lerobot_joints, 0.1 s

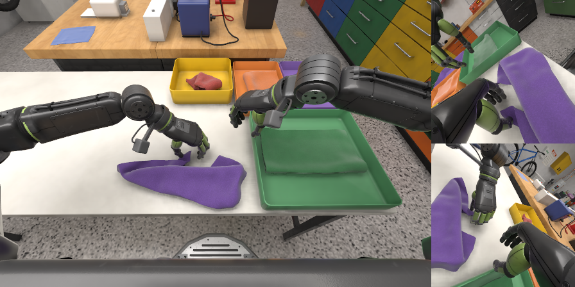R joints 82 49 -79 124 72 -63 27, 417 -83 123, 1 0 -100, 64 77 0, 40, tips 15 19 124, 21 75 125, 4 74 125, -13 75 121, -27 77 109. L joints 75 46 -88 113 92 -55 -26, 388 78 29, -1 5 -100, -3 100 5, 41, tips 15 -19 124, 21 -74 125, 4 -74 125, -12 -75 122, -28 -77 109. Torso joints 354. Base. Head 0 55. Camera 94 0 512, 57 0 -82, 0 -100 0
{"right_j1.pos": 82.1, "right_j2.pos": 49.4, "right_j3.pos": -79.4, "right_j4.pos": 124.2, "right_j5.pos": 71.8, "right_j6.pos": -63.0, "right_j7.pos": 27.3, "right_grip.pos": 42, "right_thumb_x.pos": 15.1, "right_thumb_y.pos": 19.0, "right_thumb_z.pos": 124.4, "right_index_x.pos": 21.0, "right_index_y.pos": 74.7, "right_index_z.pos": 125.2, "right_middle_x.pos": 4.0, "right_middle_y.pos": 74.0, "right_middle_z.pos": 125.2, "right_ring_x.pos": -12.5, "right_ring_y.pos": 75.3, "right_ring_z.pos": 121.2, "right_little_x.pos": -27.4, "right_little_y.pos": 77.4, "right_little_z.pos": 109.0, "left_j1.pos": 75.3, "left_j2.pos": 45.9, "left_j3.pos": -87.7, "left_j4.pos": 112.6, "left_j5.pos": 92.3, "left_j6.pos": -55.2, "left_j7.pos": -26.4, "left_grip.pos": 42, "left_thumb_x.pos": 15.1, "left_thumb_y.pos": -18.7, "left_thumb_z.pos": 124.3, "left_index_x.pos": 21.0, "left_index_y.pos": -74.4, "left_index_z.pos": 125.4, "left_middle_x.pos": 4.2, "left_middle_y.pos": -74.2, "left_middle_z.pos": 125.2, "left_ring_x.pos": -12.5, "left_ring_y.pos": -75.4, "left_ring_z.pos": 122.0, "left_little_x.pos": -27.9, "left_little_y.pos": -77.2, "left_little_z.pos": 109.2, "t1.pos": 353.9, "forward.pos": 0.0, "left.pos": 0.0, "turn_left.pos": 0.0, "pan.pos": -0.1, "tilt.pos": 55.1}

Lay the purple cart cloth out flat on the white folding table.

{"right_j1.pos": 82.0, "right_j2.pos": 49.4, "right_j3.pos": -79.4, "right_j4.pos": 124.2, "right_j5.pos": 71.8, "right_j6.pos": -63.0, "right_j7.pos": 27.2, "right_grip.pos": 43, "right_thumb_x.pos": 14.8, "right_thumb_y.pos": 18.5, "right_thumb_z.pos": 124.3, "right_index_x.pos": 21.0, "right_index_y.pos": 74.8, "right_index_z.pos": 125.2, "right_middle_x.pos": 3.9, "right_middle_y.pos": 74.8, "right_middle_z.pos": 125.0, "right_ring_x.pos": -12.6, "right_ring_y.pos": 75.1, "right_ring_z.pos": 121.2, "right_little_x.pos": -27.4, "right_little_y.pos": 77.2, "right_little_z.pos": 109.0, "left_j1.pos": 74.6, "left_j2.pos": 45.9, "left_j3.pos": -87.9, "left_j4.pos": 112.3, "left_j5.pos": 91.6, "left_j6.pos": -54.6, "left_j7.pos": -26.6, "left_grip.pos": 42, "left_thumb_x.pos": 15.2, "left_thumb_y.pos": -18.6, "left_thumb_z.pos": 124.3, "left_index_x.pos": 20.2, "left_index_y.pos": -75.1, "left_index_z.pos": 125.3, "left_middle_x.pos": 4.2, "left_middle_y.pos": -74.2, "left_middle_z.pos": 125.2, "left_ring_x.pos": -12.5, "left_ring_y.pos": -76.0, "left_ring_z.pos": 121.9, "left_little_x.pos": -27.8, "left_little_y.pos": -77.9, "left_little_z.pos": 109.3, "t1.pos": 353.9, "forward.pos": 0.0, "left.pos": 0.0, "turn_left.pos": 0.0, "pan.pos": -0.1, "tilt.pos": 55.1}
